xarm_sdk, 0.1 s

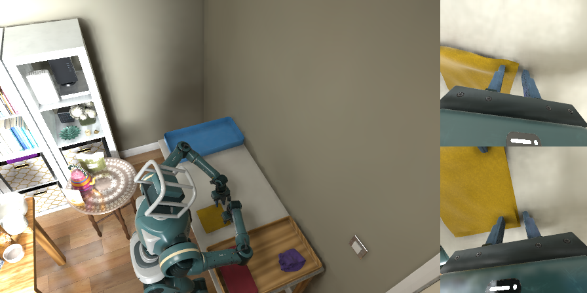R 416 71 775, -6 15 -99, 99 9 -5, 38. L 410 197 776, -4 -14 -99, 100 8 -6, 36. Base. Camera -37 -758 2451, 27 62 -73, 93 -36 4
right.set_servo_cartesian([415.7, 70.7, 775.3, -177.4, -8.8, 94.8])
right.set_gripper_position(296)
left.set_servo_cartesian([410.1, 197.2, 775.9, -176.8, 7.6, 94.9])
left.set_gripper_position(278)
base.move(0.0, 0.0, 0.0)

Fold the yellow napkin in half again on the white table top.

right.set_servo_cartesian([414.8, 70.4, 772.3, -177.4, -8.8, 94.8])
right.set_gripper_position(258)
left.set_servo_cartesian([408.8, 197.8, 772.9, -176.8, 7.5, 94.9])
left.set_gripper_position(247)
base.move(0.0, -0.2, 0.0)
